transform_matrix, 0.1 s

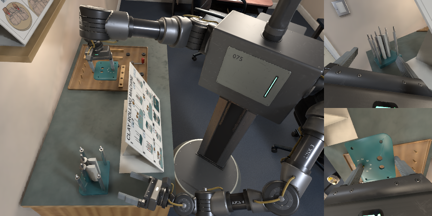R 223 -656 158, -7 9 -99, 60 -79 -12, 89. L 601 -182 121, 29 -96 0, -83 -25 -50, 110. Base. Camera 808 41 920, -56 -31 -77, -56 83 7
right matrix: 0.796 0.601 -0.071 0.223 0.605 -0.791 0.091 -0.656 -0.001 -0.116 -0.993 0.158; gripper: 0.089
left matrix: -0.479 -0.830 0.287 0.601 -0.140 -0.250 -0.958 -0.182 0.867 -0.499 0.004 0.121; gripper: 0.110
base: 0.000 0.000 0.000

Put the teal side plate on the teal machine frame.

right matrix: 0.791 0.607 -0.074 0.257 0.611 -0.785 0.101 -0.630 0.003 -0.125 -0.992 0.168; gripper: 0.079
left matrix: -0.480 -0.829 0.287 0.600 -0.140 -0.250 -0.958 -0.182 0.866 -0.500 0.004 0.121
